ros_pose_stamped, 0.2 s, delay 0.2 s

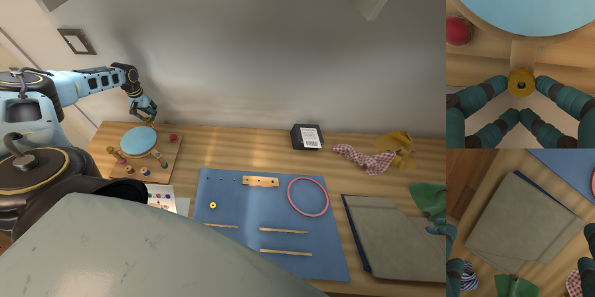R 378 -439 283, 0 0 -100, 50 87 0, 112, tips 19 -66 131, 19 66 131, -19 66 131, -19 -66 131. L 432 599 143, 6 4 -100, -47 88 0, 23, tips 19 20 131, 19 -19 131, -19 -8 131, -19 6 132. Base. Head 29 57. Camera 114 34 718, 47 26 -84, 48 -88 0
right_pose: {position: {x: 0.3778, y: -0.4392, z: 0.2825}, orientation: {x: 0.257, y: 0.966, z: 0.002, w: 0.001}}
right_gripper: {position: 0.1117}
right_thumb: {thumb_x: 0.0186, thumb_y: -0.0659, thumb_z: 0.1311}
right_index: {index_x: 0.0186, index_y: 0.0657, index_z: 0.1312}
right_middle: {middle_x: -0.0186, middle_y: 0.0657, middle_z: 0.1312}
right_ring: {ring_x: -0.0186, ring_y: -0.0657, ring_z: 0.1312}
left_pose: {position: {x: 0.4317, y: 0.5994, z: 0.1431}, orientation: {x: -0.242, y: 0.970, z: 0.011, w: 0.034}}
left_gripper: {position: 0.0227}
left_thumb: {thumb_x: 0.0187, thumb_y: 0.0200, thumb_z: 0.1311}
left_index: {index_x: 0.0186, index_y: -0.0189, index_z: 0.1311}
left_middle: {middle_x: -0.0186, middle_y: -0.0075, middle_z: 0.1313}
left_ring: {ring_x: -0.0186, ring_y: 0.0057, ring_z: 0.1316}
base: {forward: 0.0000, left: 0.0000, turn_left: 0.000}
head: {pan: 0.500, tilt: 1.000}

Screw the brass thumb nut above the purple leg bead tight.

right_pose: {position: {x: 0.3778, y: -0.4393, z: 0.2825}, orientation: {x: 0.257, y: 0.966, z: 0.002, w: 0.002}}
left_pose: {position: {x: 0.4337, y: 0.5882, z: 0.1421}, orientation: {x: 0.097, y: 0.995, z: -0.001, w: 0.034}}
left_gripper: {position: 0.0049}
left_thumb: {thumb_x: 0.0187, thumb_y: 0.0104, thumb_z: 0.1275}
left_index: {index_x: 0.0186, index_y: -0.0039, index_z: 0.1250}
left_middle: {middle_x: -0.0186, middle_y: 0.0093, middle_z: 0.1233}
left_ring: {ring_x: -0.0186, ring_y: -0.0107, ring_z: 0.1235}
head: {pan: 0.499, tilt: 0.998}
